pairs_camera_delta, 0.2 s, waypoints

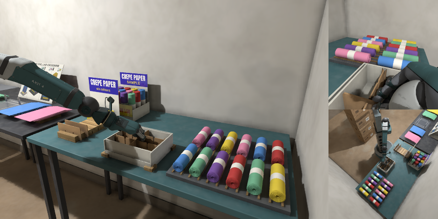R -100 114 853, 34 59 73, 86 11 -50, 0, tips 16 41 124, 22 52 125, 5 54 125. Base. Camera 432, 0 -95 -32

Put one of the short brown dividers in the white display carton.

position x=+0 y=+3 z=+1 rotation rx=-0.1 ry=+0.1 rz=+0.0 grip=+1 thumb thumb_x=+3 thumb_y=+19 thumb_z=-8 index index_x=-2 index_y=-12 index_z=-6 middle middle_x=+0 middle_y=-6 middle_z=-4 | base forward=+0 left=+0 turn_left=+0.0
